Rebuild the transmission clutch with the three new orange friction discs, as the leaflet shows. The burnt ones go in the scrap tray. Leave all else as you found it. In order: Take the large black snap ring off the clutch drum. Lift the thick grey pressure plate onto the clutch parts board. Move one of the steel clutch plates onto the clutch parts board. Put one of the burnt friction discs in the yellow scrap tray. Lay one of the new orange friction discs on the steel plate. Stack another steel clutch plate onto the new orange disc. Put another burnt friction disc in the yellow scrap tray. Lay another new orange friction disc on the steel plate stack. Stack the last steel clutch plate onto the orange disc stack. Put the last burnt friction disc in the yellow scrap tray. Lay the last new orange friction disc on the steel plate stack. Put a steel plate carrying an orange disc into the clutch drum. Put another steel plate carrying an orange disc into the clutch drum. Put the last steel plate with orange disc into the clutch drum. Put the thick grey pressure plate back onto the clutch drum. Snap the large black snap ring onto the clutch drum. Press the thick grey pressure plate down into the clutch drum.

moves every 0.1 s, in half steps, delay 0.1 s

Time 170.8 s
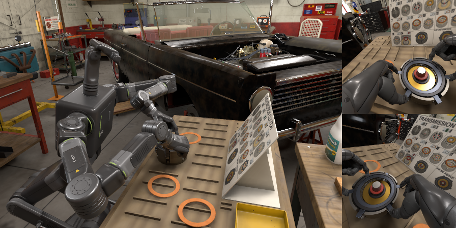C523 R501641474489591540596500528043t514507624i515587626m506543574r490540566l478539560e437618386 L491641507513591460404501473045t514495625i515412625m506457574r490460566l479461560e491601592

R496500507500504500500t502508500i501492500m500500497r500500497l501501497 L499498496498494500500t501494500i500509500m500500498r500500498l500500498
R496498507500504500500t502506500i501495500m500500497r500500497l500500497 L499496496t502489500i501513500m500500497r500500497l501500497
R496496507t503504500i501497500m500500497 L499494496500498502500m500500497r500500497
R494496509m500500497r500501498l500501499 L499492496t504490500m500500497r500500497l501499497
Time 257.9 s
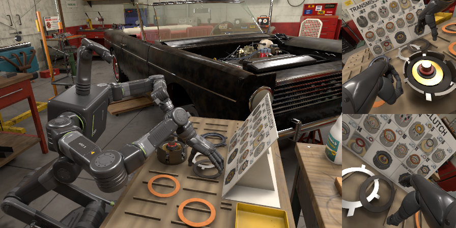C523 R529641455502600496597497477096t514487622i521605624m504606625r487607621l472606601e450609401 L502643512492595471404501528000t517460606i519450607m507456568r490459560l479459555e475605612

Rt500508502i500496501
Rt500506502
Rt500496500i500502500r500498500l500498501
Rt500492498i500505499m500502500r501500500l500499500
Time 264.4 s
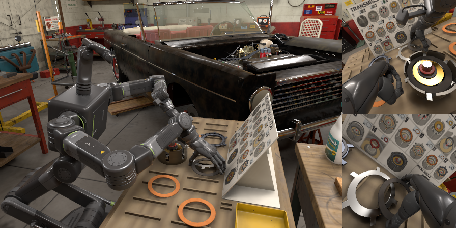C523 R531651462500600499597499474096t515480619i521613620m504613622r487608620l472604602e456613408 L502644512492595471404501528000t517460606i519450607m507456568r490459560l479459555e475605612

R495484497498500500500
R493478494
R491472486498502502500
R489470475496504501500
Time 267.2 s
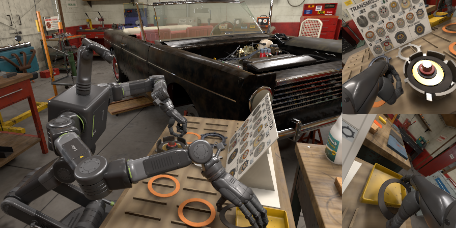C523 R546640385511598487582483445096t515480618i521613621m504613622r488609620l472604602e443608395 L502644512492595471404501528000t517460606i519450607m507456568r490459560l479459555e475605612

R548498486497502495500
R540496489497502497500
R528494494497502497500
R517494498
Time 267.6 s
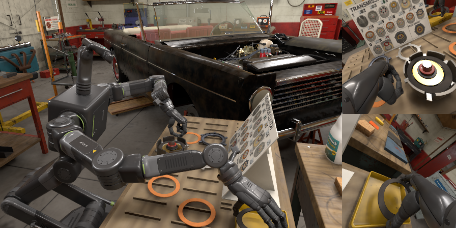C523 R558640381514598485580480444096t515480618i521613621m504613622r488609620l472604602e452607403 L502644512492595471404501528000t517460606i519450607m507456568r490459560l479459555e475605612

hold
R502496502
hold
hold
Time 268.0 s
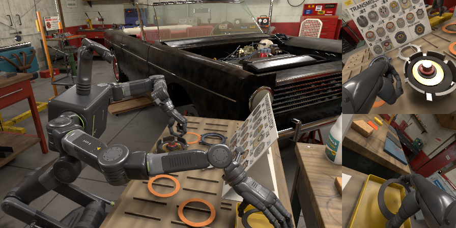C523 R561640380515598484580479443096t515480618i521613621m504613622r488609620l472604602e455607406 L502644512492595471404501528000t517460606i519450607m507456568r490459560l479459555e475605612

Rt501503501i500497501r499499500
hold
hold
R497494503
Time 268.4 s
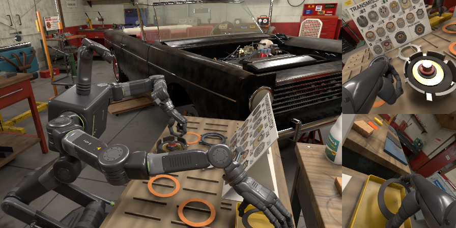C523 R561640380515598484580479443096t515480618i521613620m504613622r487609620l472604602e455607406 L502644512492595471404501528000t517460606i519450607m507456568r490459560l479459555e475605612

Rt498502501r501500500
hold
hold
hold
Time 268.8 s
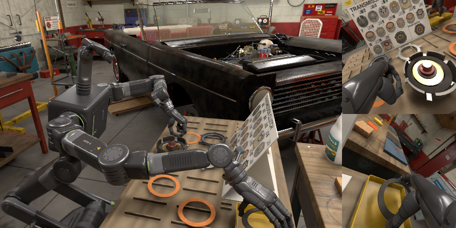C523 R561640380515598484580479443096t515480618i521613620m504613622r488609620l472604602e455607406 L502644512492595471404501528000t517460606i519450607m507456568r490459560l479459555e475605612

R498500502
R497504503
R497510503
R498514502
R498518502
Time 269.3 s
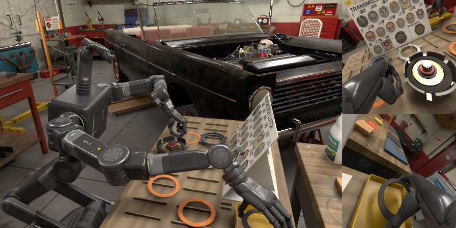C523 R561641381515598484580479443096t515480618i521613620m504613622r488609620l472604602e455607406 L502644512492595471404501528000t517460606i519450607m507456568r490459560l479459555e475605612

R498518502
R499518504
R500516502
R500512502
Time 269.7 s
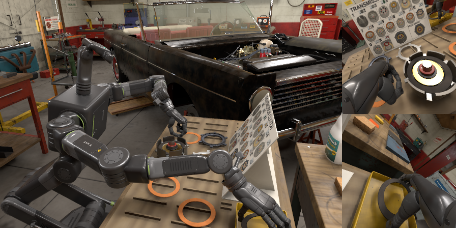C523 R561646381515598484580479443096t515480618i521613620m504613622r488609620l472604602e455609406 L502644512492595471404501528000t517460606i519450607m507456568r490459560l479459555e475605612

R498506502
Rt500503501m501499500r499500500
hold
hold
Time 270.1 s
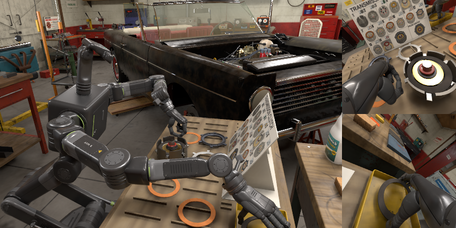C523 R561648381515598484580479443096t515480618i521613620m504613622r488609620l472604602e455610406 L502644512492595471404501528000t517460606i519450607m507456568r490459560l479459555e475605612

Rt500501500i500498500m500499500
Rt500499500i500499500m499500500r501500500
Rt500499499i500501499m500501499r501501499l500501499
Rt499498499i500502499m500502499r500502499l500502499
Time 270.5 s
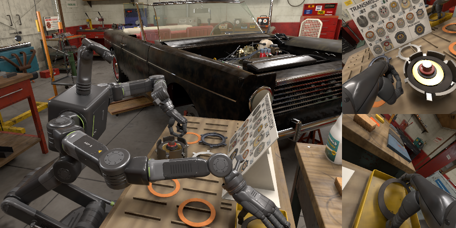C523 R561648381515598484580479443096t515480618i521613620m504613622r487609620l472604602e455610406 L502644512492595471404501528000t517460606i519450607m507456568r490459560l479459555e475605612

Rt499498499i500503499m500503498r500503498l500503498
Rt500497498i500505497m500505497r500506497l500506496
Rt498498499i500503498m500503498r500507496l500508494
Rt501499499r500506497l500507494
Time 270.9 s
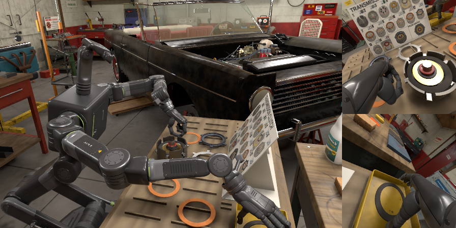C523 R561648381515598484580479443096t514477617i521617618m504617619r487613618l472607600e455610406 L502644512492595471404501528000t517460606i519450607m507456568r490459560l479459555e475605612

Rr500503498l500504496
Rl500502498
Ri500499500l500501500
Rl500500501
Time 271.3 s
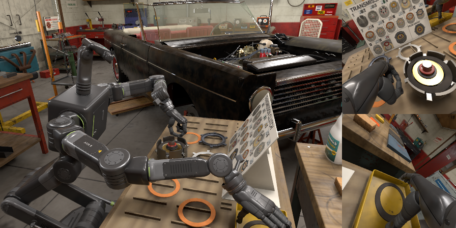C523 R561648381515598484580479443096t515476616i521618617m504618618r487618615l472615594e455610406 L502644512492595471404501528000t517460606i519450607m507456568r490459560l479459555e475605612

Rl500501500
Rt500498498i500502498m500502498r500502498l500502498
R498492502t500498499
R498486502502500498500r500502499
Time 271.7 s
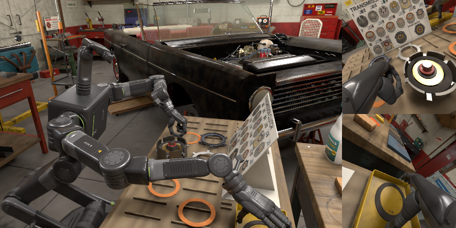C523 R561648381515598484580479443096t516477616i521618616m504619617r487619613l472615594e455610406 L502644512492595471404501528000t517460606i519450607m507456568r490459560l479459555e475605612

R497476503
R493468503504500499500
R486462507504498501500t499498499
R477464511504496501500
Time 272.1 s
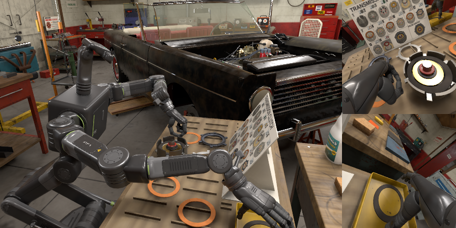C523 R561643381515598486580480443096t516476616i521619615m504620617r487621613l472616594e454609406 L502644512492595471404501528000t517460606i519450607m507456568r490459560l479459555e475605612

R461472520505492503500
R447480525505488505500
R433486532505486505500
R424492538505484507500
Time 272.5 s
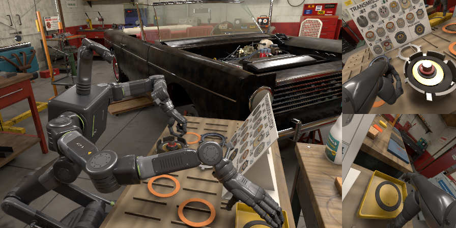C523 R552639385514599490584483448096t515473615i521619615m504620617r487621613l472616593e448608399 L502644512492595471404501528000t517460606i519450607m507456568r490459560l479459555e475605612

R419496541506482510500
R420500543506480510500
R422504544506480510500
R425510542506480510500
